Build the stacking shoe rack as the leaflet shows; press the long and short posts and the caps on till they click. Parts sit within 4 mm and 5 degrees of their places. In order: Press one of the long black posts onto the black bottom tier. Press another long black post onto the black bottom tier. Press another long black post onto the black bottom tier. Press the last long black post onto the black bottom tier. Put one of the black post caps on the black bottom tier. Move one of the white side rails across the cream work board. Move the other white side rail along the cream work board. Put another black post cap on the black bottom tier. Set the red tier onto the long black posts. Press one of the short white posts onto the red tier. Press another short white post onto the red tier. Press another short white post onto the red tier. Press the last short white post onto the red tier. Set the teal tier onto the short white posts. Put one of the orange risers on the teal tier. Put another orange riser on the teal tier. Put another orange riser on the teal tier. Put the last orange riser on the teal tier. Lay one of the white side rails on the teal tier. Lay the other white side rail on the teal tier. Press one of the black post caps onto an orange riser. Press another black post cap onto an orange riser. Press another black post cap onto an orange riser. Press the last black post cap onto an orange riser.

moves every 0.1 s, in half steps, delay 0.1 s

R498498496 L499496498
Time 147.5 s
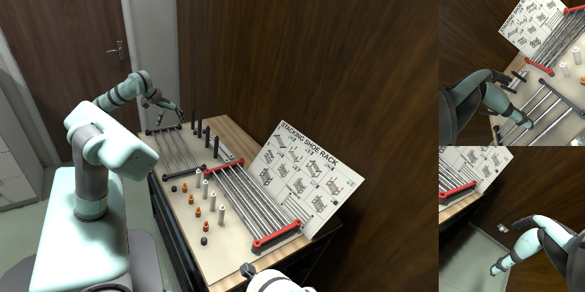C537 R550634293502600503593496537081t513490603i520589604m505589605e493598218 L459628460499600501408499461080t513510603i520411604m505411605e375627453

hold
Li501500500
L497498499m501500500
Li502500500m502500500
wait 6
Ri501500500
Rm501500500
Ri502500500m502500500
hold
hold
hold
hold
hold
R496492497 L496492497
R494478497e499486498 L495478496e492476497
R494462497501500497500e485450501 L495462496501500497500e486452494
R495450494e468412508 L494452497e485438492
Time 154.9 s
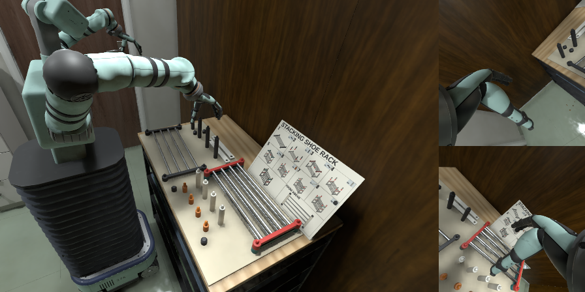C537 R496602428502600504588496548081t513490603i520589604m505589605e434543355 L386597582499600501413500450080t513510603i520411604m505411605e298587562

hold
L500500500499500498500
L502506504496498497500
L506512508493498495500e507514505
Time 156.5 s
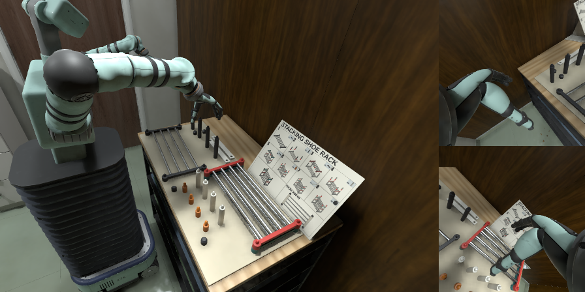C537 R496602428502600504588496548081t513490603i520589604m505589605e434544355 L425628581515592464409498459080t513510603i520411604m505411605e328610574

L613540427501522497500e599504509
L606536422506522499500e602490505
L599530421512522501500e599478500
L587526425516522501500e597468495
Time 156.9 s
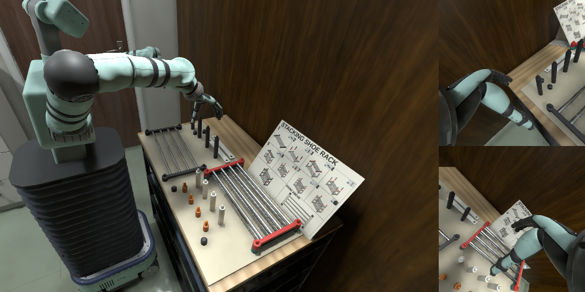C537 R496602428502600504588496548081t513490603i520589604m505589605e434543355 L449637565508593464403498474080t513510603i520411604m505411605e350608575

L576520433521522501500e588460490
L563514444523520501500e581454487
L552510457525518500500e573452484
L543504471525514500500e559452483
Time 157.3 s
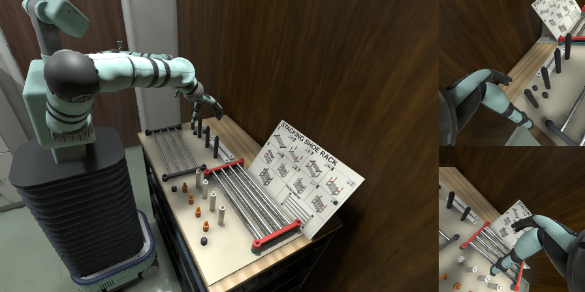C537 R496602428502600504588496548081t513490603i520589604m505589605e434544355 L466642552501598478401499490080t513510603i520411604m505411605e368599572

L535500480524512499500e552454482
L528498488522510500500e543462482
L520496494518508500500e528468485
L512494498515506499500e525474487
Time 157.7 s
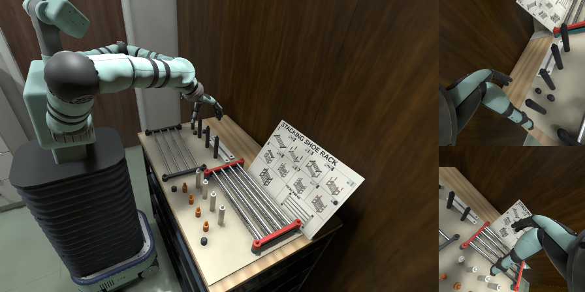C537 R496603428502600504588496548081t513490603i520589604m505589605e434544355 L473643549499600495400499498080t513510603i520411604m505411605e377590569

L506494499511504499500e518484491
hold
L500496500
hold
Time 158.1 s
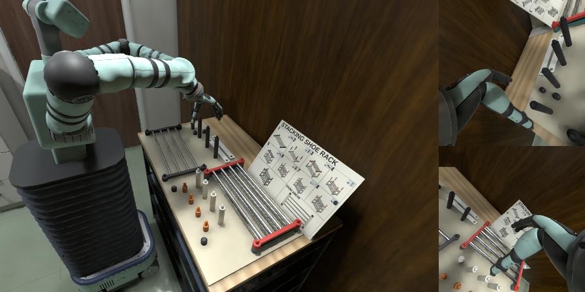C537 R496602428502600504588496548081t513490603i520589604m505589605e434544355 L475643549499600501400499501080t513510603i520411604m505411605e379587568

hold
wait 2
L496496500
L493494499
L495494498
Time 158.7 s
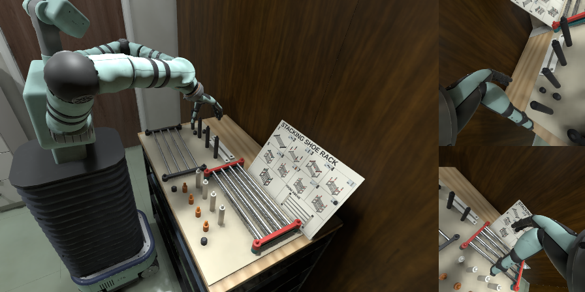C537 R496602428502600504588496548081t513490603i520589604m505589605e434544355 L475642549500600501400500501080t513510603i520411604m505411605e378587568

hold
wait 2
R497496499503502501500
R496494500513508507500
R495492503526518516500e501508488
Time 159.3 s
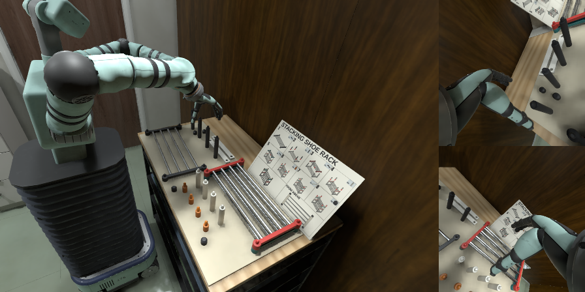C537 R496602428501600506588496547081t513490603i520589604m505589605e434545354 L475642549499600501400499501080t513510603i520411604m505411605e378587568

R495488507542530523500e498512483
R495482512558542533500e499524471
R498474514573550545500e501536463
R507464517587558558500e506544459
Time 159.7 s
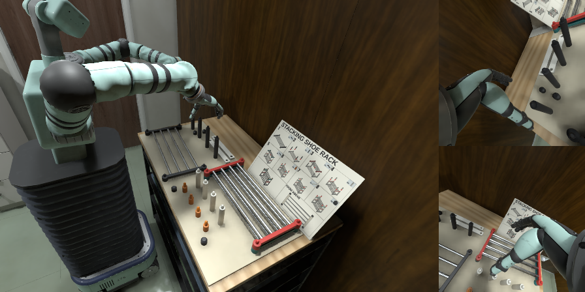C537 R496599431486589543597504522081t513490603i520589604m505589605e434550347 L475642549500600501400499501080t513510603i520411604m505411605e378587568

R515454517597564573500e510554459
R526446516606566587500e515566460
R540446511614566601500e524578465
R555454505618564619500
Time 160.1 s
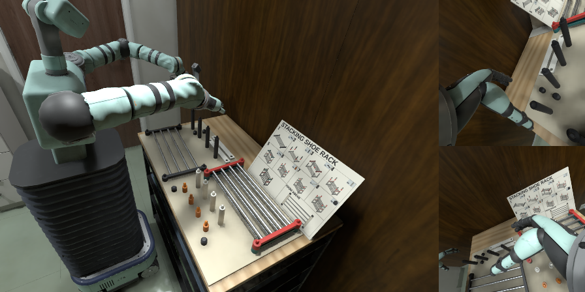C537 R501589435487522597582557498081t513490603i520589604m505589605e437564339 L475642549499600501400499501080t513510603i520411604m505411605e378587568

R566472502619560634500e542590485
R573500505618552648500e548584502
R569534520615544659500e557584518
R559568544606536668500
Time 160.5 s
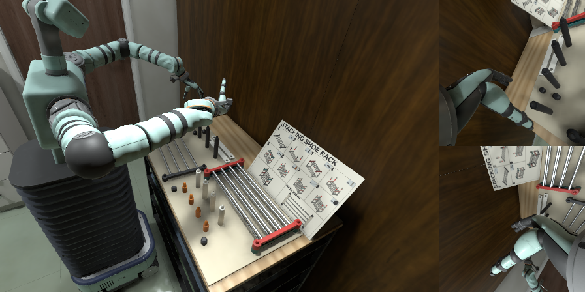C537 R517585436548455575501586550081t513490603i520589604m505589605e447582339 L475642549499600501400499501080t513510603i520411604m505411605e378587568

R536594574595526674500
R512612602583522676500
R492620624567526672500
R468618638546528661500
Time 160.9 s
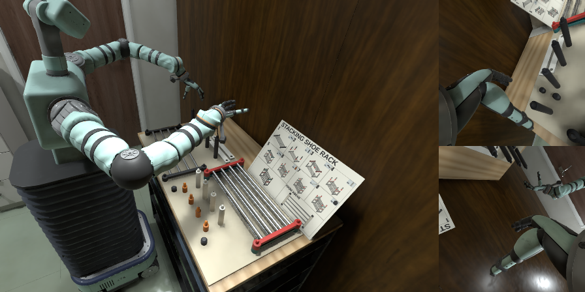C537 R524608454588518544456493590081t513490603i520589604m505589605e463597354 L475642549499600501400499501080t513510603i520411604m505411605e378587568

R441610646528526648500e567520623
R411596641510526637500e555498627
R394578625495526620500e542486627
R400562606482528595500e530480627
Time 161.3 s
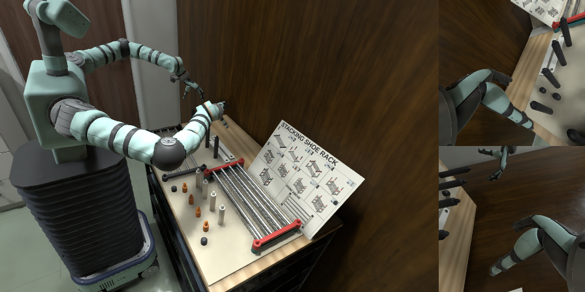C537 R510632485536585538511456589081t513490603i520589604m505589605e475599380 L475642549499600501400499501080t513510603i520411604m505411605e378587568

R435540583472530564500e517478620
R472522562470528534500e507480609
R488508547473524517500
R491502534478520509500
